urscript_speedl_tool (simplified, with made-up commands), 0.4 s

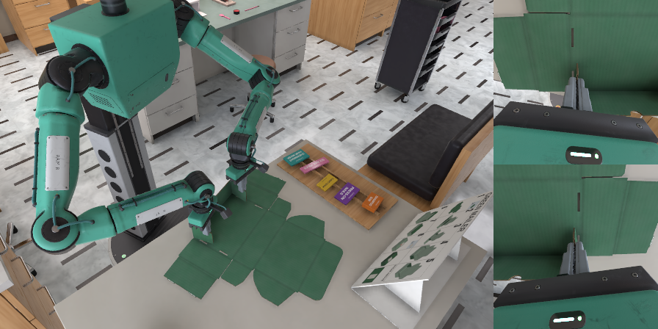R -127 949 674, 3 100 -2, -37 -1 -93, 2. L -12 949 862, 3 100 -2, -66 1 -75, 2. Base. Camera 1014, 0 69 72, 100 -1 0

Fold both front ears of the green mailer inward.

right: speedl(in_tool([-0.038, -0.096, 0.000, 0.00, 0.00, -1.95]), a=5)
right: rq_move(255)
left: speedl(in_tool([-0.040, 0.095, -0.001, -0.02, -0.01, 1.95]), a=5)
left: rq_move(255)
set_base([0.000, 0.000, 0.000])
